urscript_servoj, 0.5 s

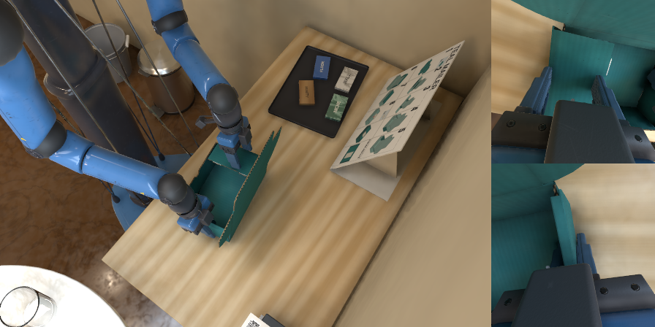R joints -8 -20 98 -4 -57 10, 376 -186 822, 37 0 -93, -1 -100 0, 13. L joints -35 -10 107 -3 -84 35, 370 29 905, 22 -9 -97, -1 -100 9, 60. Torso joints 819. Base. Camera 667 -453 1912, -24 41 -88, 90 44 -4
servoj([-0.1429, -0.3447, 1.7122, -0.0690, -0.9901, 0.1805]) # right
rq_move(220) # right
servoj([-0.6068, -0.1717, 1.8677, -0.0537, -1.4667, 0.6037]) # left
rq_move(93) # left
set_torso([0.819])
set_base([0.000, 0.000, 0.0000])

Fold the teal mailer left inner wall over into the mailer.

servoj([-0.1454, -0.3434, 1.7039, -0.0747, -0.9806, 0.1884]) # right
rq_move(244) # right
servoj([-0.6297, -0.1745, 1.8516, -0.1106, -1.4395, 0.6207]) # left
set_base([0.000, 0.000, -0.0002])
